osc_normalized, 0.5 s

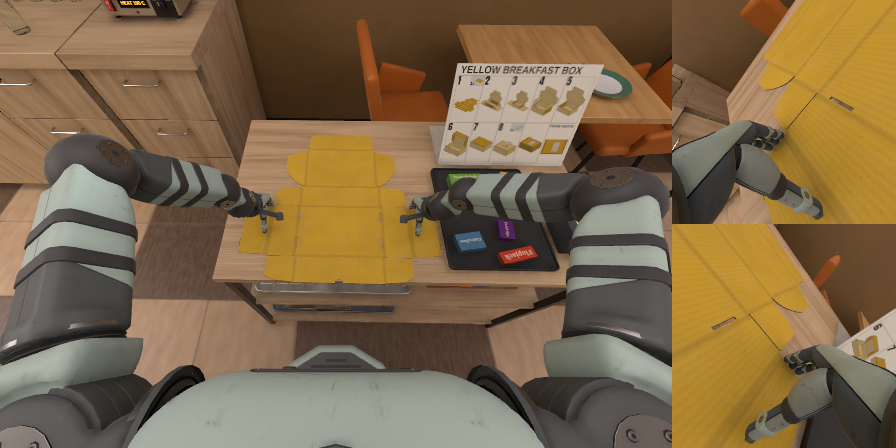R 545 -237 758, -12 0 -99, 99 -2 -12, 81, tips 13 -10 103, 18 90 104, 3 91 105, -11 90 102. L 555 206 758, -11 0 -99, -99 2 11, 81, tips 13 10 103, 18 -90 104, 3 -91 105, -11 -90 102. Base. Head 0 60. Camera 122 -1 1466, 50 0 -87, 0 -100 0

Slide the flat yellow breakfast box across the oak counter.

[-0.458, 0.025, -0.002, 0.000, 0.001, -0.008, -1.00, 0.000, 0.000, 0.000, 0.000, 0.000, 0.000, 0.000, -0.006, 0.001, 0.000, 0.000, 0.000, -0.434, 0.019, 0.001, 0.001, 0.006, -0.013, -1.00, 0.000, 0.000, 0.000, 0.000, 0.000, 0.000, 0.000, 0.007, 0.001, 0.000, 0.000, 0.000, 0.000, 0.000, 0.000, 0.000, 0.000]
